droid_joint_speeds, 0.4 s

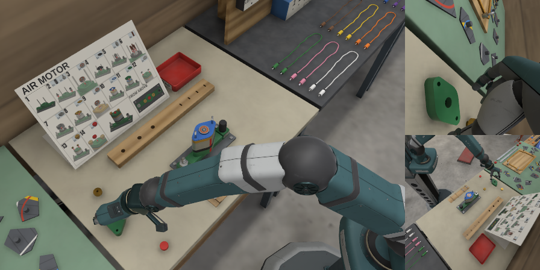R joints 11 47 86 1 -42, 748 -147 57, 19 -44 -88, 93 36 2, 50, tips 15 2 124, 15 91 125, 6 44 75. Torso joints 630. Base. Camera 514 238 964, -2 -58 -82, -100 3 0

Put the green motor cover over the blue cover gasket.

[-0.01, 0.07, -0.02, -0.05, 0.00, 0.46, 0.000, 0.000, 0.000, 0.000, 0.000, 0.000, 0.000, 0.000, 0.000, 0.000, 0.000, 0.000, 0.000]
